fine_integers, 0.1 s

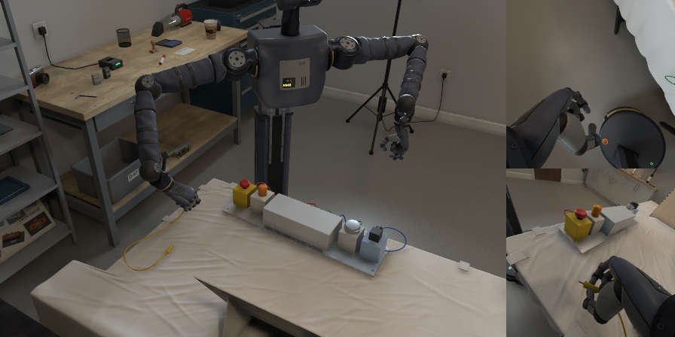R 330 -480 60, -25 6 -97, 41 91 -5, 0, tips 18 36 105, 19 56 107, 7 45 63, -10 42 56, -22 42 51. L 304 342 124, -30 -55 -78, -48 -62 62, 11, tips 17 -29 106, 17 -66 108, 6 -43 74, -10 -40 66, -22 -39 60. Base. Camera 1637 -622 1081, -80 24 -55, 29 96 0
33049,-47997,6042,-6119,-28164,-49,0,1769,3567,10519,1876,5606,10723,670,4497,6259,-1001,4219,5636,-2168,4171,5116,30377,34250,12357,23542,-7640,-1623,1101,1733,-2861,10595,1735,-6603,10782,607,-4320,7387,-996,-4010,6606,-2171,-3936,5956,0,0,0

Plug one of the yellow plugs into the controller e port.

30738,-45501,6844,-3704,-28289,106,0,2025,5213,9529,2173,3932,9640,672,4499,6250,-1050,4171,5684,-2107,4092,5180,30360,34261,12375,23541,-7640,-1619,1127,1736,-2853,10597,1734,-6590,10768,605,-4328,7381,-997,-4005,6595,-2132,-3937,5922,-2,0,4
